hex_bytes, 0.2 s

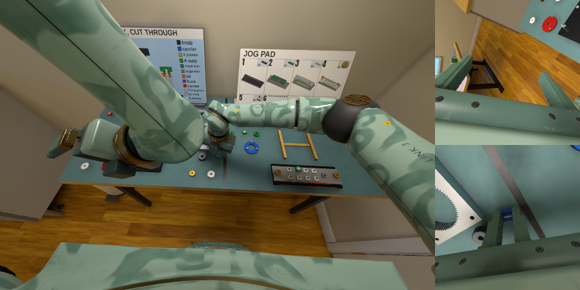R 2 525 312, -1 100 0, 93 1 -37, 17. L -232 264 144, -85 53 7, 53 83 17, 110. Base. Camera 1311, 0 83 56, 100 0 0

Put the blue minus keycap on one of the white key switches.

7FA80277B800800800FFF800800800800800800000800800800
